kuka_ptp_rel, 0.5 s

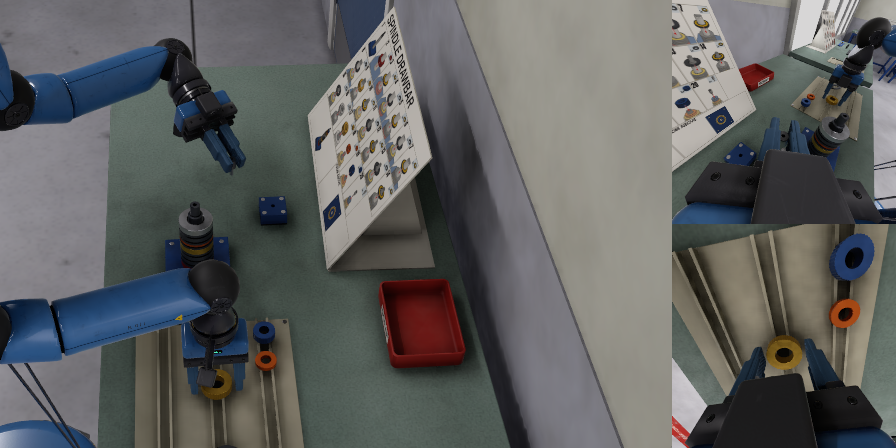R joints -17 8 80 0 -88 -74, 470 -98 888, 0 0 -100, 100 1 0, 57. L joints 34 10 76 70 -95 -97, 518 259 1019, 43 -83 -34, -89 -46 0, 14. Torso joints 845. Base. Camera 451 -1014 2175, 14 69 -71, 99 -13 6

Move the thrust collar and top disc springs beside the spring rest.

R: PTP_REL {A1 0.00, A2 -0.35, A3 4.38, A4 0.00, A5 -4.02, A6 0.01}
R: GRIP(62.2)
L: PTP_REL {A1 0.01, A2 -0.02, A3 0.05, A4 0.00, A5 -0.01, A6 0.01}
L: GRIP(0.4)
